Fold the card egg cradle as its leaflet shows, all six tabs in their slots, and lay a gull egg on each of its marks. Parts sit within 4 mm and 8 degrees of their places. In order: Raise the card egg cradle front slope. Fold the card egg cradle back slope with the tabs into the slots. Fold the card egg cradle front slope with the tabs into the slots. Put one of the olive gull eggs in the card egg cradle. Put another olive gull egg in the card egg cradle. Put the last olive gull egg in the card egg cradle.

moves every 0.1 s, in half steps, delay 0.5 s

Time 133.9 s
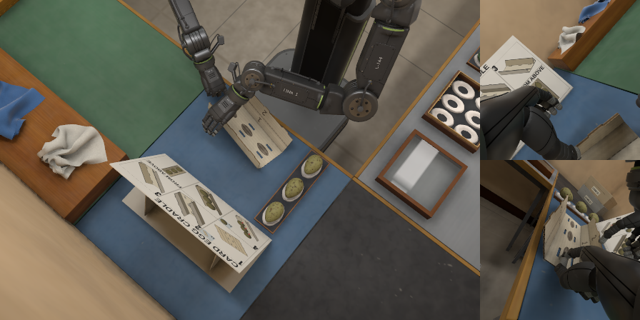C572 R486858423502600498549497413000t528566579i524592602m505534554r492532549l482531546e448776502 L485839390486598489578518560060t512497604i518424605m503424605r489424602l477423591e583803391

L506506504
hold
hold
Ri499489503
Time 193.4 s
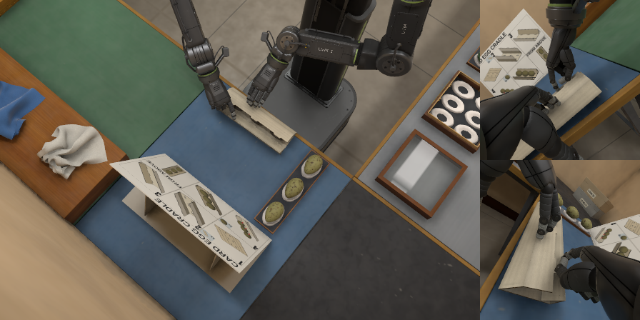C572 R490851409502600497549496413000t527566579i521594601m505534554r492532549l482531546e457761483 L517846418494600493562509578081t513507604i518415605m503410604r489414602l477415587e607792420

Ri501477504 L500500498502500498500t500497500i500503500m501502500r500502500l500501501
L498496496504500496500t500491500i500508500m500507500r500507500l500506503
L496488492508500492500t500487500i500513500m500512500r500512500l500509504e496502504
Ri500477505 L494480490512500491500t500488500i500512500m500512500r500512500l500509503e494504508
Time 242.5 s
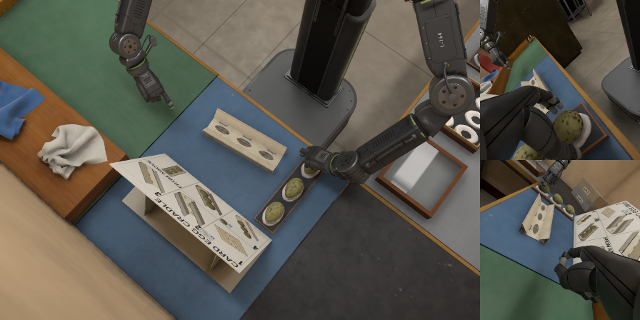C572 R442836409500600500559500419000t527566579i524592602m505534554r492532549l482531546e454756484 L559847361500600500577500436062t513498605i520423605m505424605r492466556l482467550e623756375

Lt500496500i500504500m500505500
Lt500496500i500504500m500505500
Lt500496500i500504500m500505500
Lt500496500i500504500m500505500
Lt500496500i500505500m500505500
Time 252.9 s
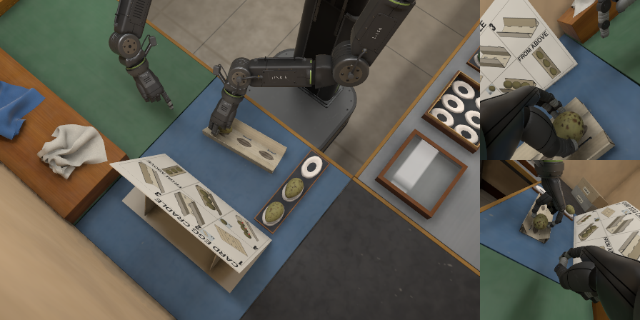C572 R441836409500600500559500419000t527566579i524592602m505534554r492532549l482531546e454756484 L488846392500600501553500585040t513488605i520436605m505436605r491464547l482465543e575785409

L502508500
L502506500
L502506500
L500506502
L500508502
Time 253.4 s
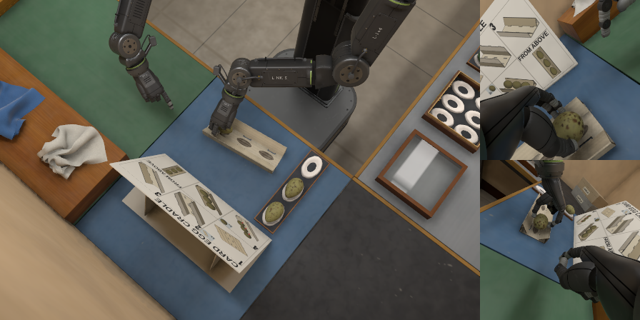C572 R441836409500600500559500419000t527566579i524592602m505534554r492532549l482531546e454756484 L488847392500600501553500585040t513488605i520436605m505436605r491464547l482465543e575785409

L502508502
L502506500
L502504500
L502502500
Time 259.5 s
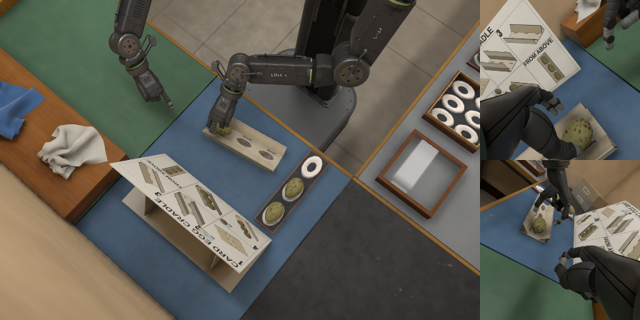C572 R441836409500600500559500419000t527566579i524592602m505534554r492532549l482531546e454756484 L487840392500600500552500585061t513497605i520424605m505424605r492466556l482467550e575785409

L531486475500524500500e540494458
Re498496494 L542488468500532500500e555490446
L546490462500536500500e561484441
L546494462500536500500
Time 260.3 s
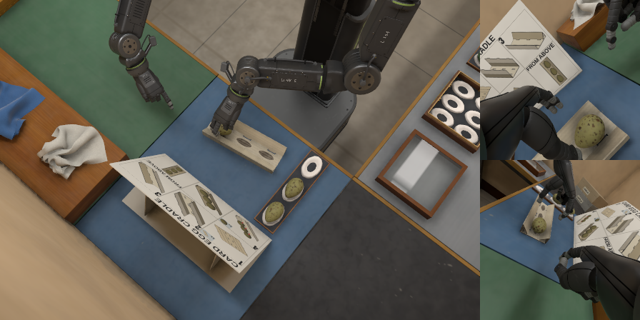C572 R441837409500600500559500419000t527566579i524592602m505534554r492532549l482531546e453756484 L492836388500600500563500578064t513499605i520423605m505423605r492466556l482467550e581785403

L539498470500530502500
L540498468500530502500
L540498468500532502500
L540498466500532500500
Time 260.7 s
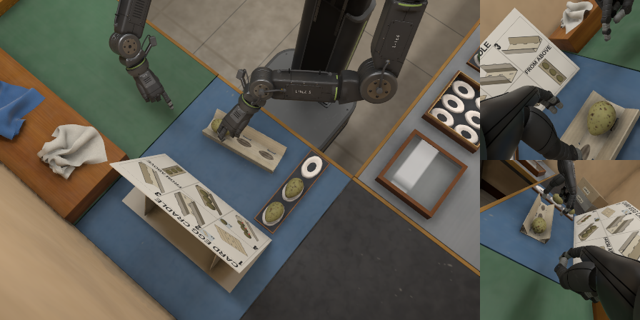C572 R441836409500600500559500419000t527566579i524592602m505534554r492532549l482531546e453755484 L498836382500600500577500563064t513499605i520423605m505423605r492466556l482467550e592782394

L540500466500534500500
L540498464500534500500
L540498464500534500500
L542496466502534500500
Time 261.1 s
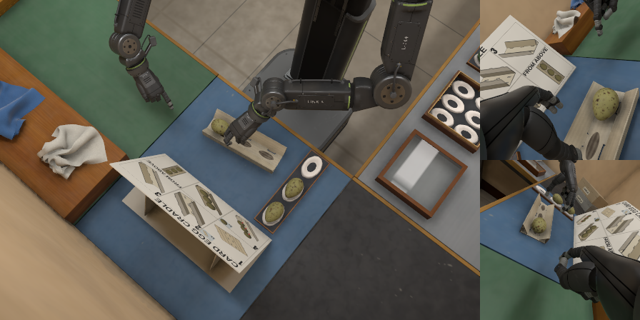C572 R441836409500600500559500419000t527566579i524592602m505534554r492532549l482531546e453755484 L504836378500600500587501550064t513499605i520423605m505423605r492466556l482467550e599778389

L542496466502534500500
L542496466502536500500
L542498466500536500500
L544498466500536500500
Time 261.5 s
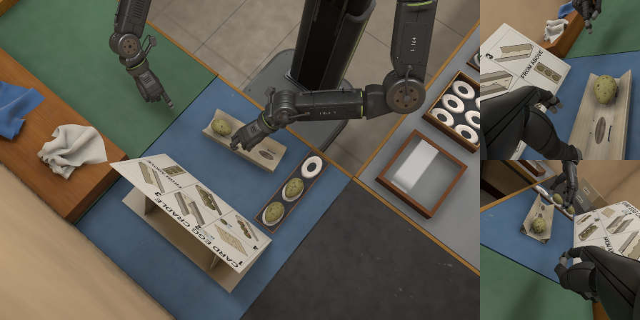C572 R441836409500600500559500419000t527566579i524592602m505534554r492532549l482531546e453755484 L509836373500600500593500536064t513499605i520423605m505423605r492466556l482467550e603774384

L544498464500534500500
L544498464500534500500
L544498462500534500500e505460474
L542496466500534500500
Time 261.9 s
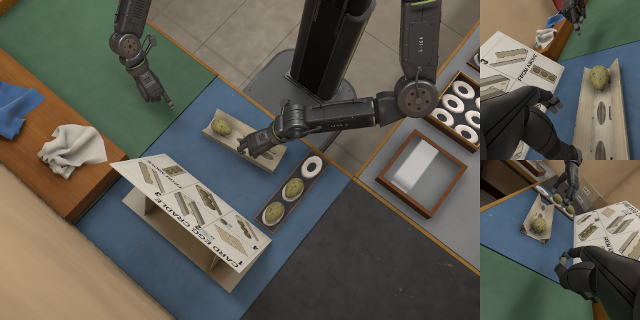C572 R441836409500600500559500419000t527566579i524592602m505534554r492532549l482531546e453755484 L516836367500600500599500515064t513499605i520423605m505423605r492466556l482467550e608765377

L542496466500534500500
L540496468500534500500
L540496466500532500500
L537498470500532502500
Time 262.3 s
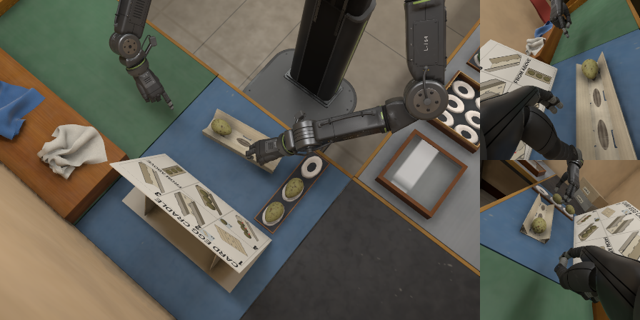C572 R442836409500600500559500419000t527566579i524592602m505534554r492532549l482531546e453755484 L522836362500600500600500497064t513499605i520423605m505423605r492466556l482467550e611759372

L533498472500532502500
L533500474500530502500
L533500474500530500500
L540500468500534498500
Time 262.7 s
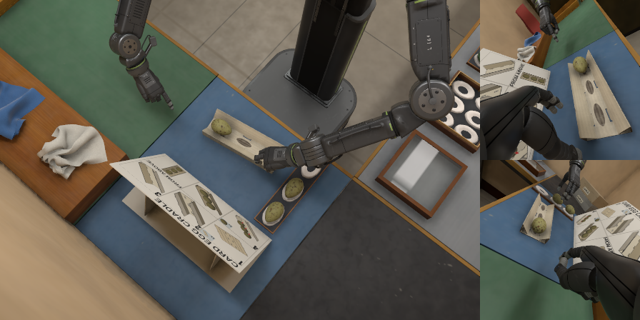C572 R441836409500600500559500419000t527566579i524592602m505534554r492532549l482531546e453755484 L528836356500600500598500480064t513499605i520423605m505423605r492466556l482467550e612756371

L544500464500540498500
L546500462500542500500
L544502466500538500500
L537506472500532500500
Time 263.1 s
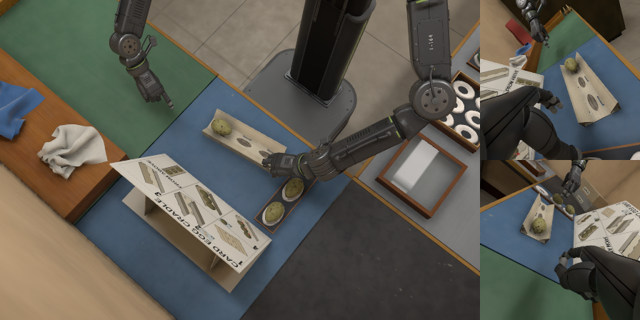C572 R442836409500600500559500419000t527566579i524592602m505534554r492532549l482531546e453755484 L533836352499600500593501464064t513499605i520423605m505423605r492466556l482467550e612757371

L531510479500524500500
L521514487500516500500
L512516493500510500500
L506516498
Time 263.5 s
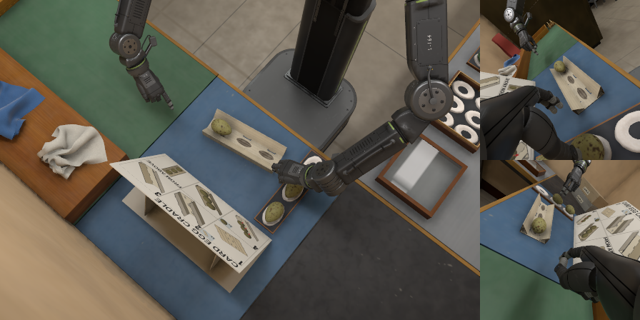C572 R442836409500600500559500419000t527566579i524592602m505534554r492532549l482531546e453755484 L539836347500600500585500448064t513499605i520423605m505423605r492466556l482467550e610757371

L502516500
L500516502
L502516502
L500516502
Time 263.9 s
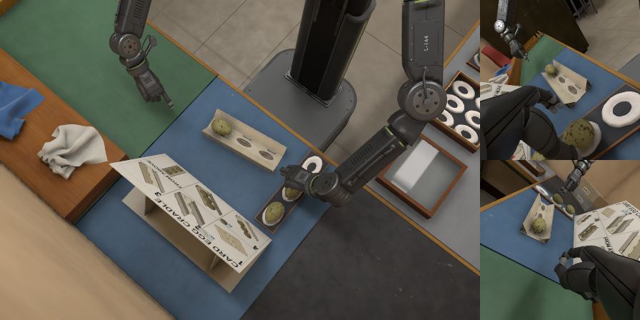C572 R442836409500600500559500419000t527566579i524592602m505534554r492532549l482531546e453755484 L544838343500600501578501437064t513499605i520423605m505423605r492466556l482467550e606758371

L500516504
L500516502
L502516502
L502516502
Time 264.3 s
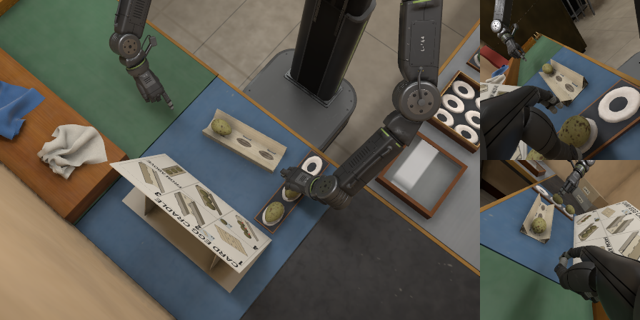C572 R442836409500600500559500419000t527566579i524592602m505534554r492532549l482531546e453755484 L544841343500600501577501436064t513499605i520423605m505423605r492466556l482467550e604760372

L502518502
L502518502
L500518504
hold
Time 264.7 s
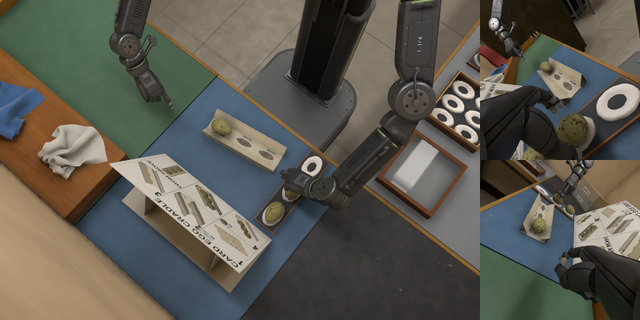C572 R442836409500600500559500419000t527566579i524592602m505534554r492532549l482531546e453755484 L544844343500600501577501436064t513499605i520423605m505423605r492466556l482467550e601761373

hold
L502502502498500500500
hold
hold
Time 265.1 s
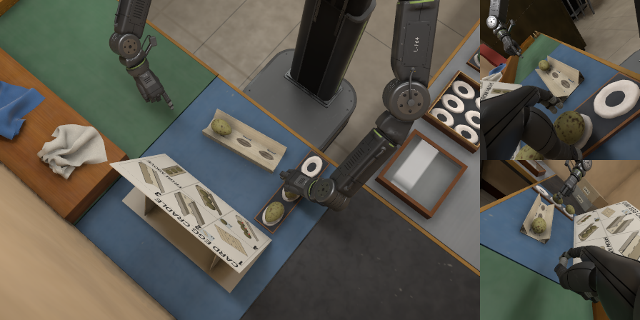C572 R442836409500600500559500419000t527566579i524592602m505534554r492532549l482531546e453755484 L544846343500600501577501436064t513499605i520423605m505423605r492466556l482467550e600762373

hold
hold
hold
L500496504
L498496504
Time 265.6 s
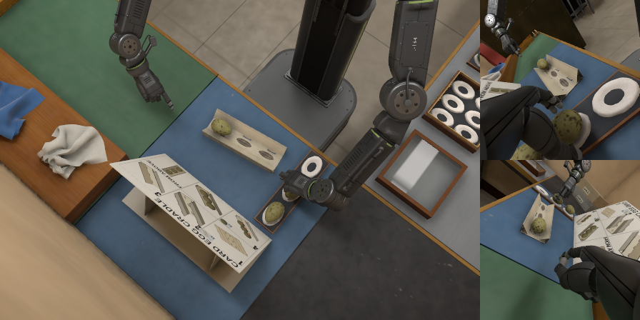C572 R442836409500600500559500419000t527566579i524592602m505534554r492532549l482531546e453755484 L544848343500600500577500436064t513499605i520423605m505423605r492466556l482467550e598763374

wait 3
L500498504t500498500i500503500m500503500
L498498504t500496500i500505500m500505500
Li500505500m500505500
Lt500496500i500505500m500505500
Lt499496500i500505500m500505500
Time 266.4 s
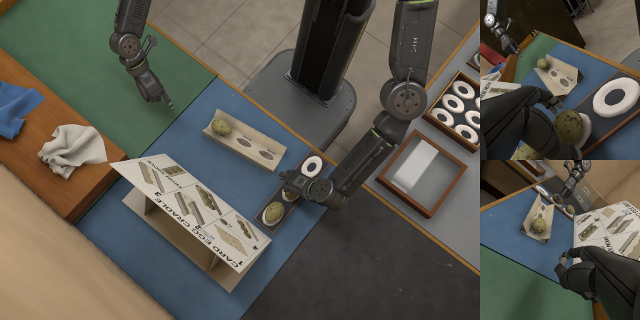C572 R441836409500600500559500419000t527566579i524592602m505534554r492532549l482531546e453755484 L543848343500600500577500436063t513499605i520423605m505423605r492466556l482467550e598763374

Lt499496500i500505500m500505500
Lt500496500i500505500m500505500
Lt500496500i500505500m500505500
Lt500496500i500505500m500505500
Lt500496500i500505500m500505500
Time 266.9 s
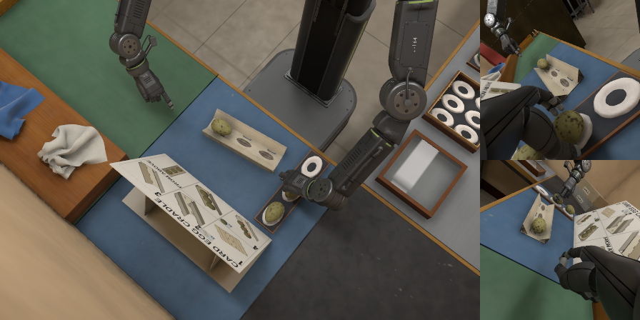C572 R442836409500600500559500419000t527566579i524592602m505534554r492532549l482531546e453755484 L543848343500600500577500436053t513495605i520429605m505429605r492466556l482467550e598763374

Lt500500499i499500500m501500500
Lt500495500i500501500m500501500r500500499
Lt501490499i500503499m500503499r500500497l500500498
L502494502i500504499
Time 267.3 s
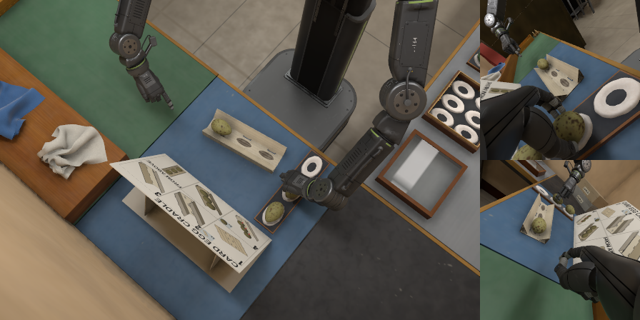C572 R442836409500600500559500419000t527566579i524592602m505534554r492532549l482531546e453755484 L543848343500600500577500436042t513490605i520436605m505436605r492466556l482467550e598763374

L502492502t501490499i499506499m500505499l501500498
L502490502m500506499r500500498l501500498
L502490504t500491499r500500498
L502490504m500505499r500500498l500500498
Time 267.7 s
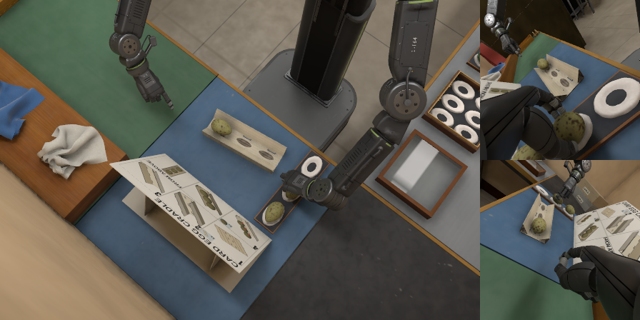C572 R441836409500600500559500419000t527566579i524592602m505534554r492532549l482531546e453755484 L543848343500600500577500436041t513490604i520436605m505436605r492466555l482467550e598763374

L502490504
Lt500490499r500500498l500500498
hold
hold
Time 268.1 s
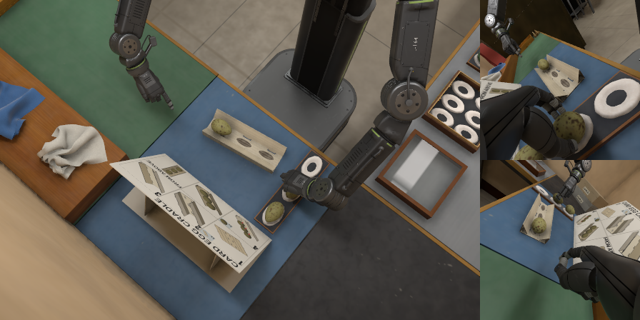C572 R442836409500600500559500419000t527566579i524592602m505534554r492532549l482531546e453755484 L543847343500600500577500436039t513489604i520437605m505437605r492467552l483467547e599763374

Lr500499498l500499499
hold
hold
L502494502
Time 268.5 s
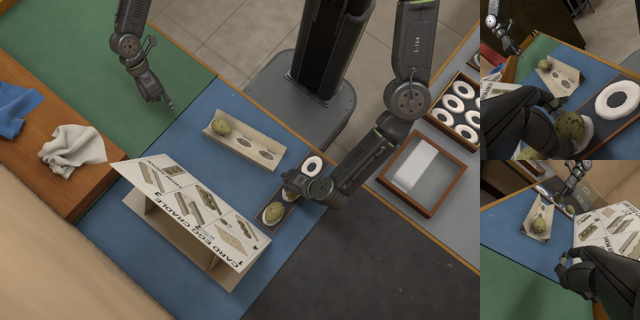C572 R442836409500600500559500419000t527566579i524592602m505534554r492532549l482531546e453755484 L543846343500600500577500436039t513489604i520437605m505437605r492467550l482467545e600762374

L500492502
L500488502
L500486502e500488492
L500482502
L502478502
L502478504
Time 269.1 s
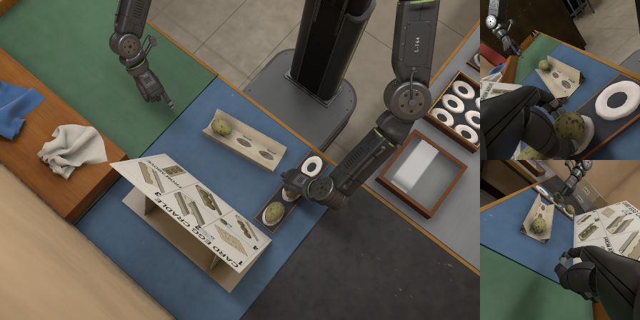C572 R442836409500600500559500419000t527566579i524592602m505534554r492532549l482531546e453755484 L543845343500600500577500436039t513489605i520437605m505437605r492466548l482466544e600762373

L500476506500498500500
L496476508500494500500
L492476510500490500500
L487476513500484500500
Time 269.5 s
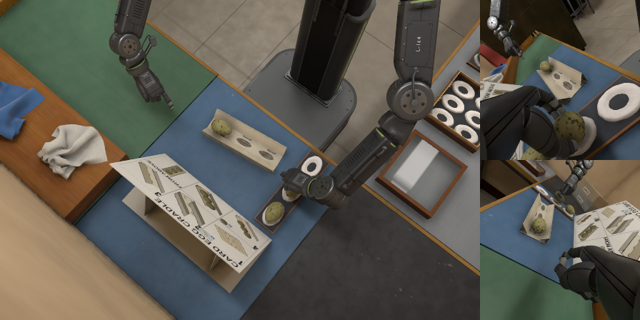C572 R441836409500600500559500419000t527566579i524592602m505534554r492532549l482531546e453755484 L543843343500600500577500436039t513489605i520437605m505437605r492466548l482466544e602760372

L483478517500478500500
L479480525502472502500
L477484529502468502500
L472488533502462500500
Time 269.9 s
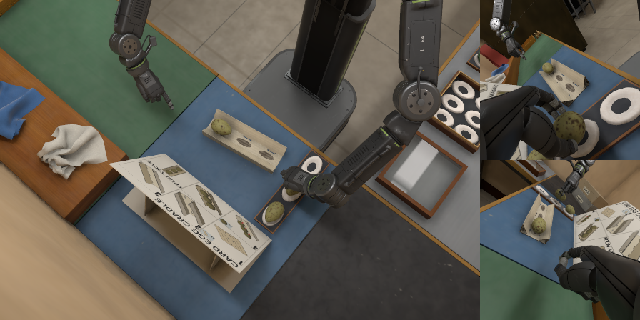C572 R442836409500600500559500419000t527566579i524592602m505534554r492532549l482531546e453755484 L542840344500600500579500438039t513489605i520437605m505437605r492466548l482466544e605758371

L470494537500458500500
L466496538500454500500
L464500538500454502500
L466498536500458502500
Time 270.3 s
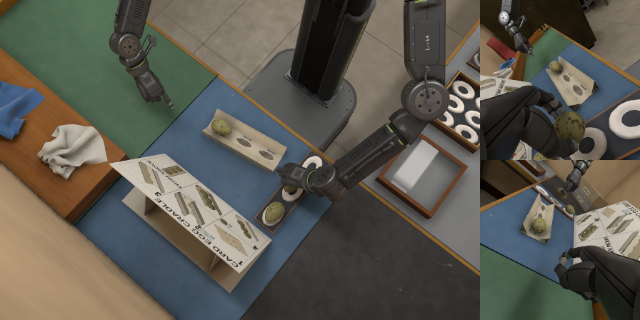C572 R442836409500600500559500419000t527566579i524592602m505534554r492532549l482531546e453755484 L539837346500600500586500449039t513489604i520437605m505437605r492466548l482466544e610757371

L470500533500464502500
L475498529500468502500e496490494
L477498527500470502500
L479498525500472502500
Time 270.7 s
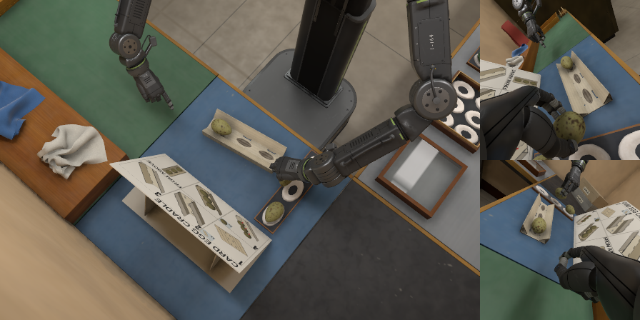C572 R442836409500600500559500419000t527566579i524592602m505534554r492532549l482531546e453755484 L535837351501600500594499467039t513489604i520437605m505437605r492466548l482466544e613756371

L479498525500472502500
L479498525500472500500
L479498527500472500500
L477498527500470500500
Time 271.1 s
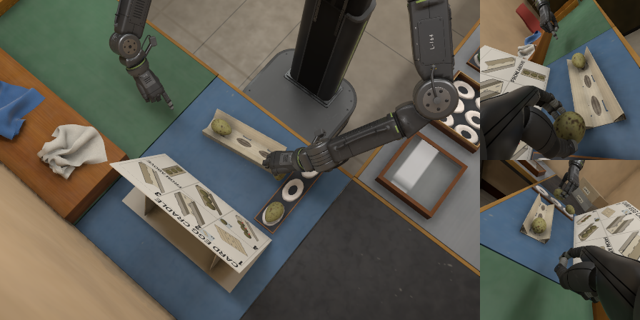C572 R441836409500600500559500419000t527566579i524592602m505534554r492532549l482531546e453755484 L531837355500600500599500486039t513489604i520437605m505437605r492466548l482466544e614756371

L477496527500470502500
L477498525500470500500
L479498525500470502500t499490499i500504500r500499499l500499499
L479498523500468500500
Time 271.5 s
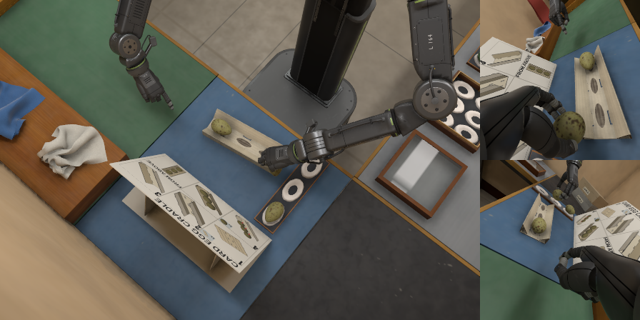C572 R442836409500600500559500419000t527566579i524592602m505534554r492532549l482531546e453755484 L527837359500600500600500502039t513489604i520437605m505437605r492466548l482466544e613756371

L479498525500468502500
L479496525500468500500
L479496525500468502500t501490499i500505499r499499500
L473498529498462500500
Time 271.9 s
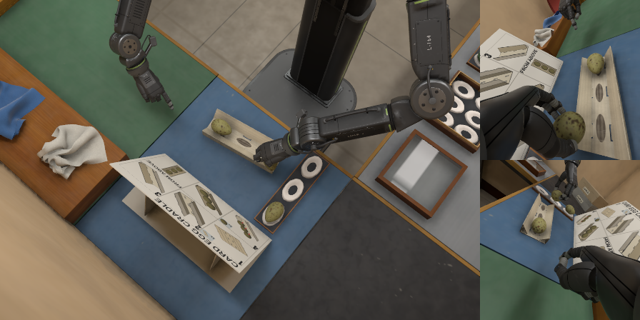C572 R441836409500600500559500419000t527566579i524592602m505534554r492532549l482531546e453755484 L523837363500600500598500518039t512489604i520437605m505437605r492466548l482466543e613760374

L468498535498456500500
L464500538498450500500
L464498540500448500500e458552546
L464498540500448500500e452548546
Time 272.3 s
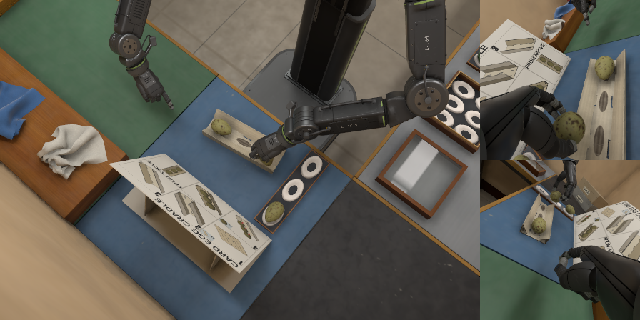C572 R441836409500600500559500419000t527566579i524592602m505534554r492532549l482531546e453755484 L520837366500600501595500532039t512489604i520437606m505437605r492465547l482465543e613765377

L464496540500452500500
L466498538498456500500
L466498534498460500500
L471502531498464500500
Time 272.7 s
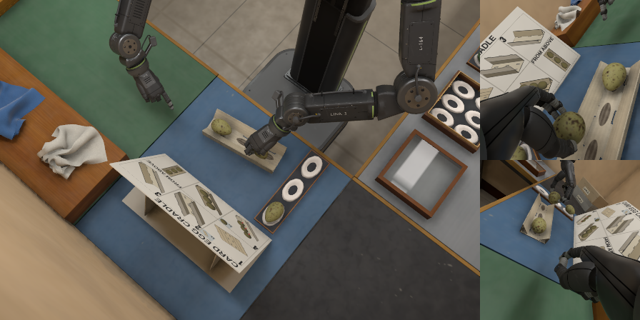C572 R441836409500600500559500419000t527566579i524592602m505534554r492532549l482531546e453755484 L515837371500600500583500555039t512489604i521437605m505437605r491464547l482465543e608774385

L475506527500468500500t502490499m500506498
L481510523500474500500
L485514519500478500500
L491518514
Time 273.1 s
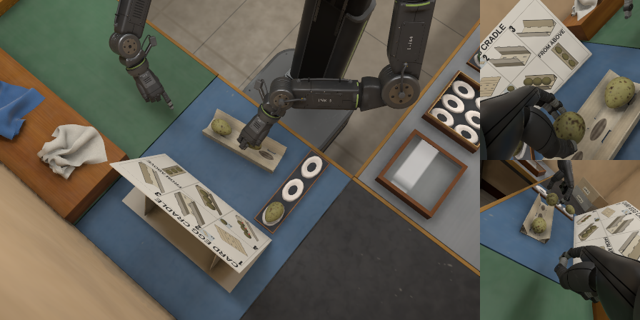C572 R441836409500600500559500419000t527566579i524592602m505534554r492532549l482531546e453755484 L510836376500600501569500572039t512489604i521437605m505437605r491464547l482465543e602779390

L496524510500490500500
L500528506
L502530504
L502528502
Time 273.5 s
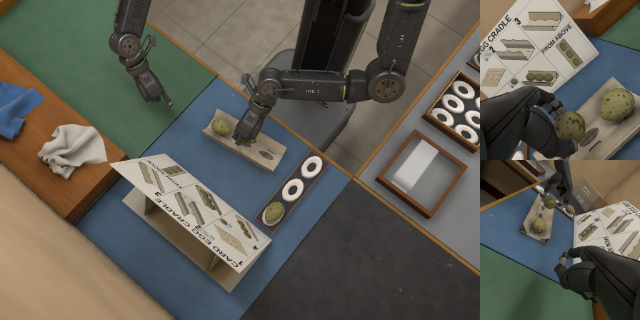C572 R441836409500600500559500419000t527566579i524592602m505534554r492532549l482531546e453755484 L505838380500600501555500583039t513489605i521437605m505438605r491464547l482465543e594784397

L502524500
L502522500
L502520500
L502516500
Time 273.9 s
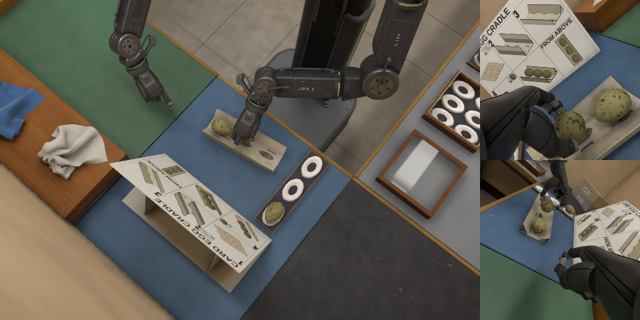C572 R441836409500600500559500419000t527566579i524592602m505534554r492532549l482531546e453755484 L504841382500600501552499585039t513489605i521437605m505438605r491464547l482465543e593785399

L500512500
hold
hold
hold
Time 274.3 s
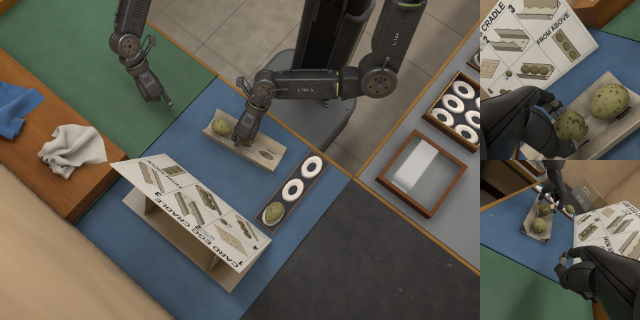C572 R441836409500600500559500419000t527566579i524592602m505534554r492532549l482531546e453755484 L504845382500600501552499586039t513489605i521437605m505438605r491464547l482465543e592785401

hold
hold
hold
L504500500
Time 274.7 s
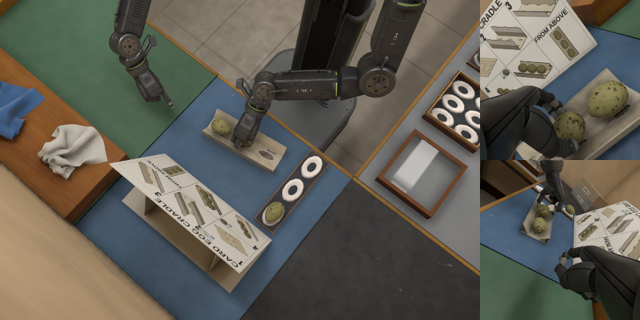C572 R441836409500600500559500419000t527566579i524592602m505534554r492532549l482531546e453755484 L504847382500600501552499586039t513489605i521437605m505438605r491464547l482465543e591786402

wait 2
L502502498
L502504498
L502506496
L502506496
L502506496
L504506496
L504506498
L504506498
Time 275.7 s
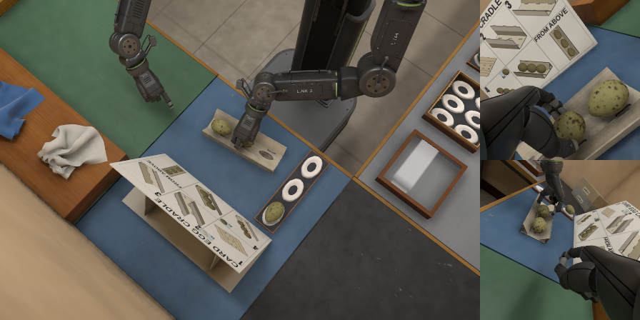C572 R441836409500600500559500419000t527566579i524592602m505534554r492532549l482531546e453755484 L504848381500600501552499586039t513489605i521437605m505438605r491464547l482465543e591786402

hold
L502504500
Lt499490499m500505499
L502502500
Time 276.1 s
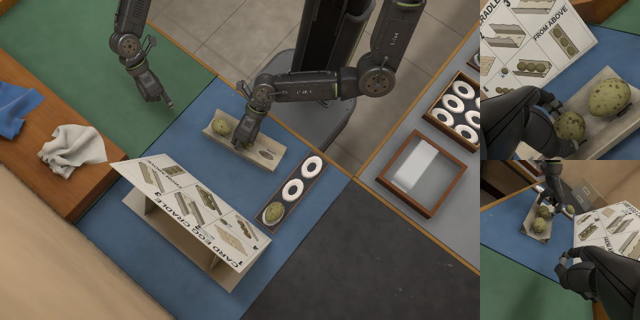C572 R441836409500600500559500419000t527566579i524592602m505534554r492532549l482531546e453755484 L504849380500600501552499586039t513489605i521437605m505438605r491464547l482465543e591786402

hold
hold
L502502500
hold
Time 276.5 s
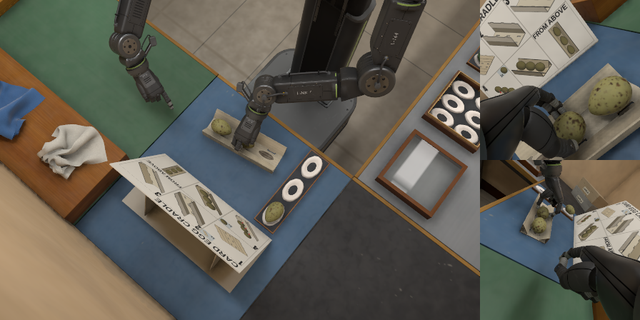C572 R441836409500600500559500419000t527566579i524592602m505534554r492532549l482531546e453755484 L505850380500600501552499586039t513489605i521437605m505438605r491464547l482465543e591786402

hold
L502498500
L502496502
L502496504
Lt501490499e496498496
L500498506
L502500504
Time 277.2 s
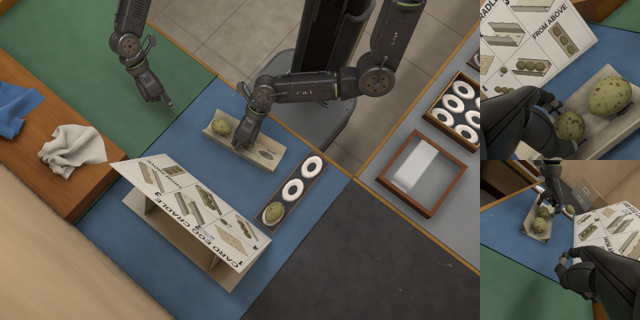C572 R441836409500600500559500419000t527566579i524592602m505534554r492532549l482531546e453755484 L505850380500600501552499586039t512489605i521438605m505437605r491464547l482465543e591786402

L502502502
hold
L502502500
hold
hold
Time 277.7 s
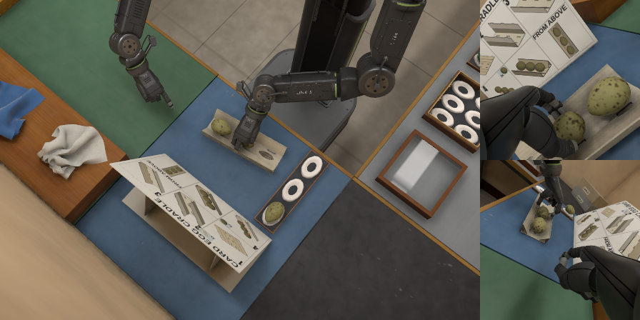C572 R441836409500600500559500419000t527566579i524592602m505534554r492532549l482531546e453755484 L504850381500600501552500586039t513489605i521438605m505437605r491464547l482465543e591786401

hold
Lt501495500i500502500m500503499
Lt500499500i500501500m500501500
Lt500501500i500499500m500499500
Lt500501500i500498500m500498500
Lt500502500i500497500m500497500
Lt500503500i500497500m500497500
Lt500503500i500497500m500497500
Lt500501500i500496500m500496500r500501502l500500501
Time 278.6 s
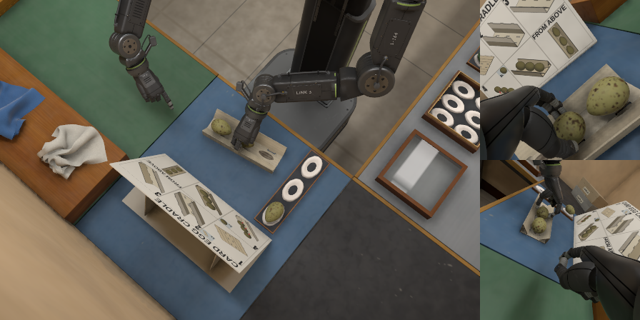C572 R441836409500600500559500419000t527566579i524592602m505534554r492532549l482531546e453755484 L504850381500600501552500586041t513491605i521437605m505437605r491464547l482465543e590786401

Lt500498500i499497500r500501503l500502504
Ll500501503
L500498500r500501505l501502503
Ll501501503
